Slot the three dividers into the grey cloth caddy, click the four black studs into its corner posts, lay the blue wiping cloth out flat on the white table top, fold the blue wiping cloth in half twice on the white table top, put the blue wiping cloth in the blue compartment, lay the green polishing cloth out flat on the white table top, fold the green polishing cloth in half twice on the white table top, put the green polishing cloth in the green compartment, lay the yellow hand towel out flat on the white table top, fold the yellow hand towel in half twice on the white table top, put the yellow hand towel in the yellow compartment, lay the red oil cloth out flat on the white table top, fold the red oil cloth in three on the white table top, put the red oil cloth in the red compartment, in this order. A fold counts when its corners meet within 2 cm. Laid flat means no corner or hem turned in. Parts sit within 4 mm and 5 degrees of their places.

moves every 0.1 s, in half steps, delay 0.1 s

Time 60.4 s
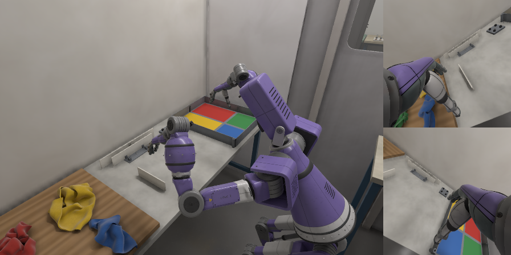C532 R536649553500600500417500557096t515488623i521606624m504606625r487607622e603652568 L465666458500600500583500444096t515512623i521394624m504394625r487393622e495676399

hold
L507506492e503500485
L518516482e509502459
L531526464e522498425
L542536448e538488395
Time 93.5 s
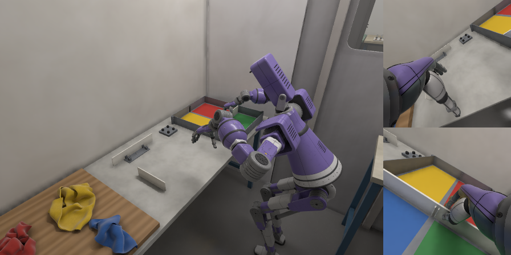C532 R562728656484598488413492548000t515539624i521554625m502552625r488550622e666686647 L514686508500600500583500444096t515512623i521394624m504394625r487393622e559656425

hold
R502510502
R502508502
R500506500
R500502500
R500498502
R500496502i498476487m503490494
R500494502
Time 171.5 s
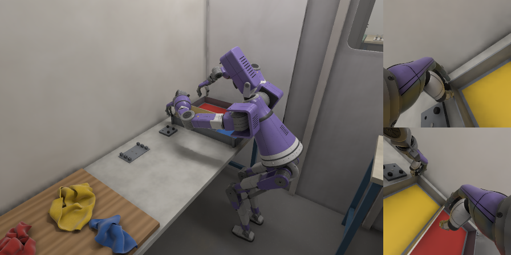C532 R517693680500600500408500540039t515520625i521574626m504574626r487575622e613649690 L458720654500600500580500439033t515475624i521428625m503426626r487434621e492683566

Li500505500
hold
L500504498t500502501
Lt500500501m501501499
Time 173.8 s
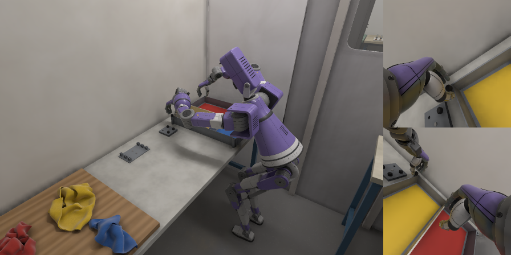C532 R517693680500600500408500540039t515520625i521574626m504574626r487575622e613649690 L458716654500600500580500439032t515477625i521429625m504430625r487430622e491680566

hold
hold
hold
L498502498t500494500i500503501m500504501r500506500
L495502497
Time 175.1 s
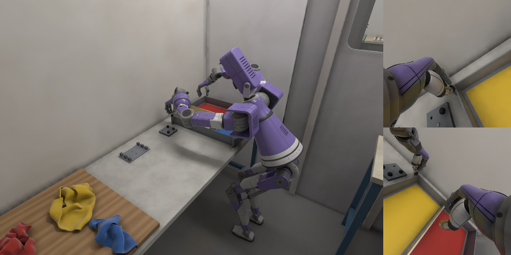C532 R517693680500600500408500540039t515520625i521574626m504574626r487575622e613649690 L456715653500600500580500439004t515463625i521443626m504444626r487446622e491680565

Lt500496499i500504499m500502499r500503500
Lt501488496i500508497m501504498
Lt503476490i499514494m501507497
Lt505466481i498520490m501510495
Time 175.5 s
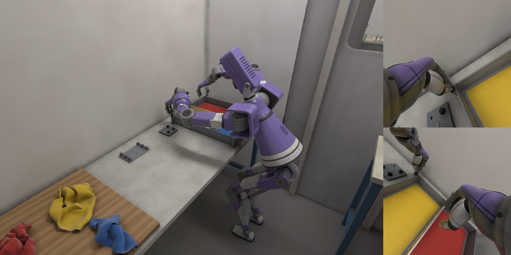C532 R517693680500600500408500540039t515520625i521574626m504574626r487575622e613649690 L456715653500600500580500439000t515457624i521448625m504449624r487449622e491680565

Lt505467481i498521489m500509495
Lm500509495
L500502500
L500504500
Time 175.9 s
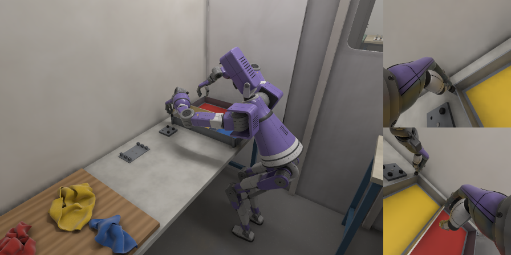C532 R517693680500600500408500540039t515520625i521574626m504574626r487575622e613649690 L456715653500600500580500439000t513452622i521448625m504450624r487449622e491680565

L500504500
L500504498
L502504498
L502506500
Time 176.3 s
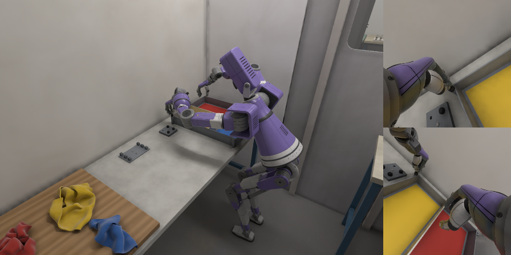C532 R517693680500600500408500540039t515520625i521574626m504574626r487575622e613649690 L456716653500600500580500439000t513452622i521448625m504450624r487449622e491680565

L500506500
L500506500
L500506500
L500508500
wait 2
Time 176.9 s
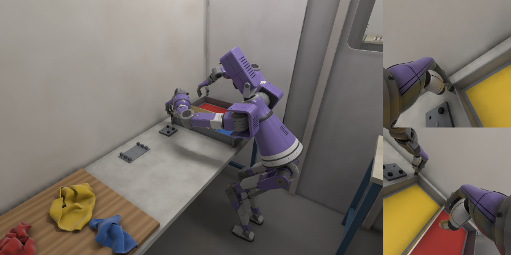C532 R517693680500600500408500540039t515520625i521574626m504574626r487575622e613649690 L456716653500600500580501439000t513452622i521449625m504450624r487449622e491681565

hold
L500510500
L500512500
L500514500
L502516500
hold
L502518500
L502520500
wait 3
L502522500
hold
L504524499
L503526497
L503528497
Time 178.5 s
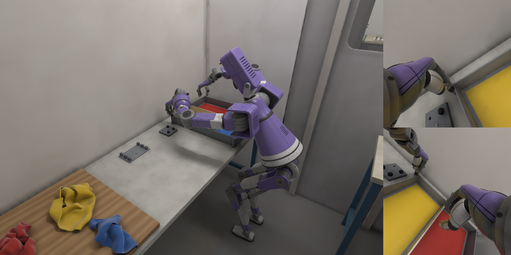C532 R517693680500600500408500540039t515520625i521574626m504574626r487575622e612649690 L456716653499600501580502440000t513452622i520449625m504450624r487449622e491681565

L502530500
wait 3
L503532497
hold
L503536497
L504538499
hold
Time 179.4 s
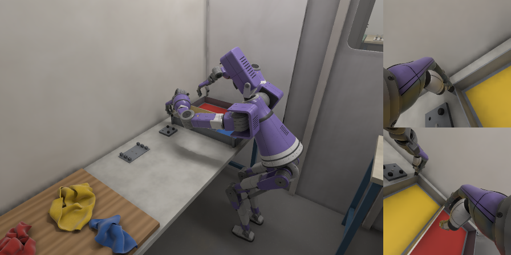C532 R517693680500600500408500540039t515520625i521574626m504574626r487575622e613649690 L456716653498600502580503440000t513452622i520450624m504450624r487449622e491681564

L503540497
L505542497
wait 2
L505544497
L505546497
hold
L505550497
hold
L505552497
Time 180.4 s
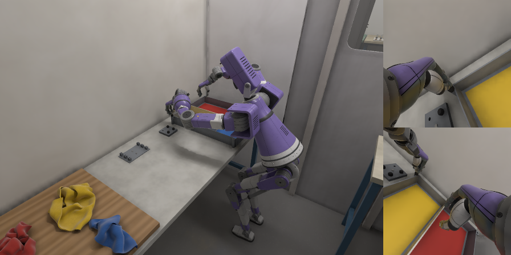C532 R517693680500600500408500540039t515520625i521574626m504574626r487575622e612649690 L456717653498600503580504440000t513452622i520450624m504450624r487449622e491682564

L505554497
hold
L507556496
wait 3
L505558495
hold
L505560495
L507562494
L507564494
hold
L507566494
hold
hold
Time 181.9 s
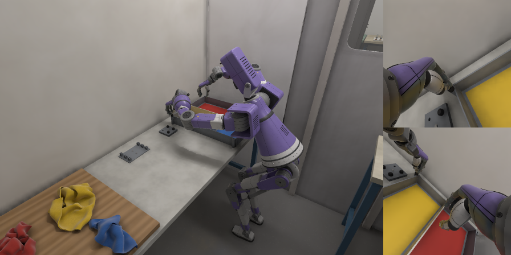C532 R518693680500600500408500540039t515520625i521574626m504574626r487575622e613649690 L456717653497600504580505440000t512452622i520450624m504450624r487449622e491682564

hold
L509568494
L509570494
L495504503500500500500
hold
L497506503
hold
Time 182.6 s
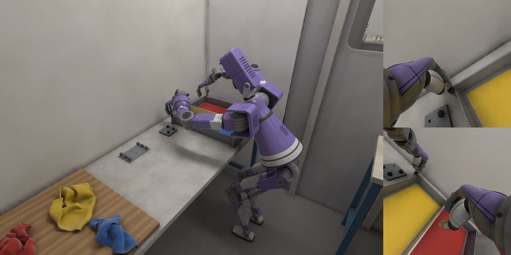C532 R517693680500600500408500540039t515520625i521574626m504574626r487575622e613649690 L455717654496600504580505440000t513451622i521449625m504450624r487449622e490682563

hold
L502504500498500498500
L502502500495500497500t506477487i499517492m501508496r500499500
L504500501495500495500t504494497i500505497m500499499r500494500
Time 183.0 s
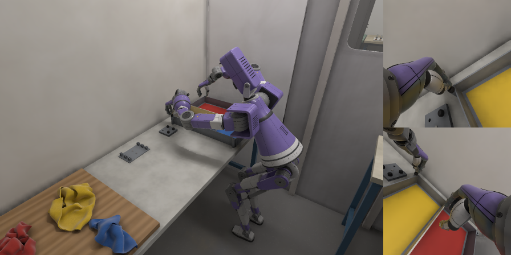C532 R517693680500600500408500540039t515520625i521574626m504574626r487575622e613649690 L456716654497600503580504440000t513451622i521449625m504449624r487449622e490682563

L506498501495500495500t502506502i500499500m500497501r500496500
L504500499495500497500t502515502i501492500m500491501r500492500
L502504500497500497500t502520502i500488500m500487501r500488500
L502510500t501519501i500485500m500486500r501490499
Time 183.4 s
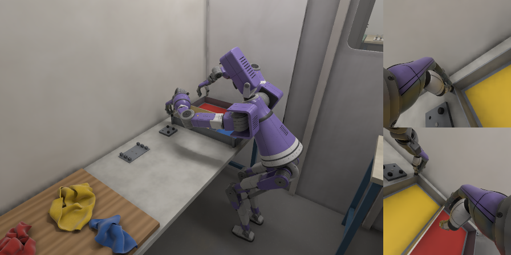C532 R517693680500600500408500540039t515520625i521574626m504574626r487575622e613649690 L457716653500600500580500440001t514460623i521444625m504444624r487442622e491681565

L502516500t500512501m501487501r500490500
L500520500m501490501
L498516500m500497500
L500512500
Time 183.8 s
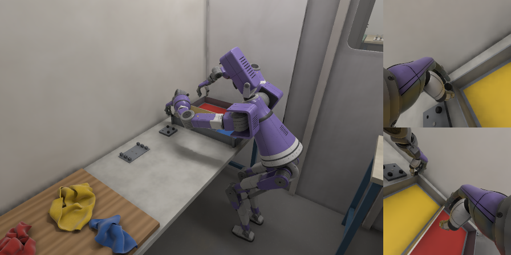C532 R517693680500600500408500540039t515520625i521574626m504574626r487575622e613649690 L457719653501600499580499440031t515476624i521431625m504429625r487431622e491682565

L500508500m500502500
hold
hold
Lt500496500i500502500m500502500r500503500
Lt500494500i500504500m500504500r500505500
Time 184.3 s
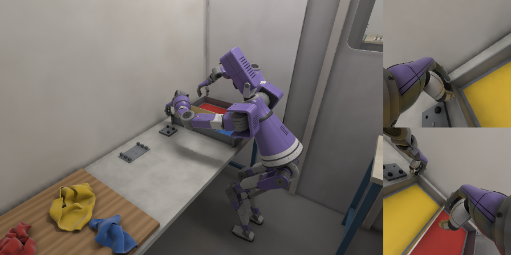C532 R517693680500600500408500540039t515520625i521574626m504574626r487575622e613649690 L457720653501600500580499440030t515476624i521431625m504431625r487430622e491683565

Li500504500m500504500r500505500
Lt501493499i500505500m500504500r500505500
Lt501494499i500505500m500499500r500505500
Lt500494500i500505500r500505500
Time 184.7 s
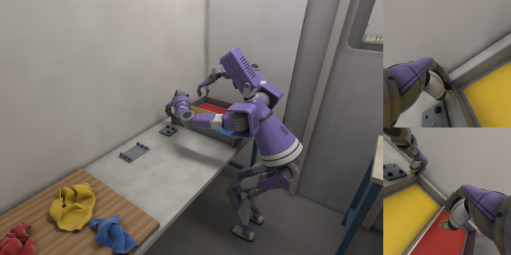C532 R517693680500600500408500540039t515520625i521574626m504574626r487575622e613649690 L457720653501600500580499440021t515471624i521436625m504434625r487436622e491683565

Lt500496500i500501500r500505500
Lt500496500r500506500
Lt500494499i500500499r500506500
Lr500506500
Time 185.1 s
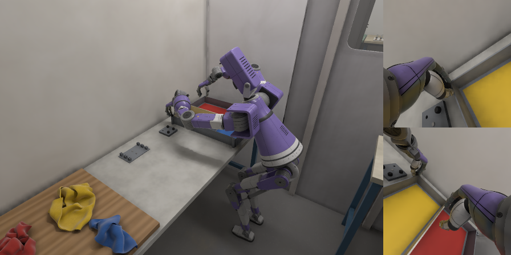C532 R517693680500600500408500540039t515520625i521574626m504574626r487575622e613649690 L457720653501600500580499440019t515468625i521436626m504433625r487443622e491683565

Lt500494500r500505500
hold
Lt500495500i500499500
Lt501496499i500501500m500501500r500491500
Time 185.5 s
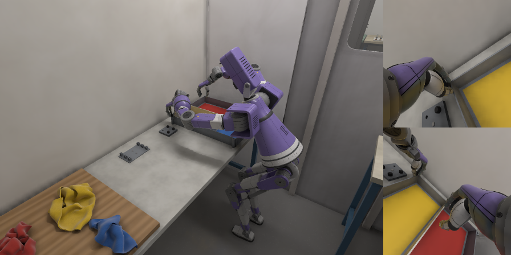C532 R517693680500600500408500540039t515520625i521574626m504574626r487575622e613649690 L457720653501600500580499439015t515464625i521436625m504432625r487449622e491683565

Lt501490496i500505499m500503499
L498504500t502484493i499509497m500505498
L500502500t502484493
L500498500t502484494i499508498m500505499
